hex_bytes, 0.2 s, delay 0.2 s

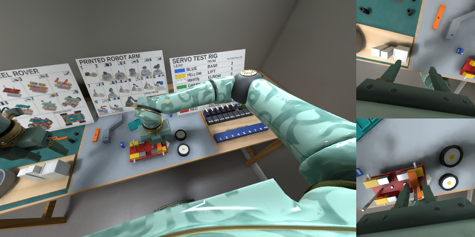R -84 469 238, 1 100 0, 97 -1 26, 31. L -430 389 152, 0 100 0, 97 0 26, 73. Base. Camera 535, 0 78 62, 100 0 0

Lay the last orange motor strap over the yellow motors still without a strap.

7F87FD701800800800B8388B8478347FF7FF80E567800800800
